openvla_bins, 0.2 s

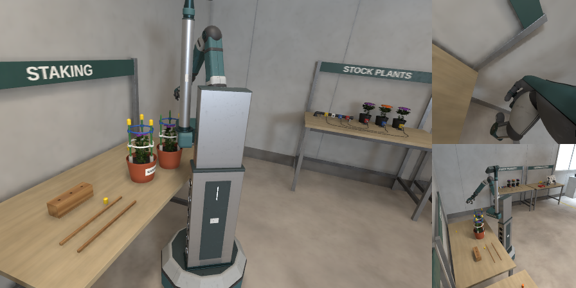R -257 -300 1676, 1 82 58, -68 -42 60, 18, tips 17 24 106, 17 71 107, 6 43 74. Base. Camera 1461, 9 -92 -38

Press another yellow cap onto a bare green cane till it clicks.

94 145 130 133 110 116 49 128 128 128 128 128 128 128 128 128 128 128 128
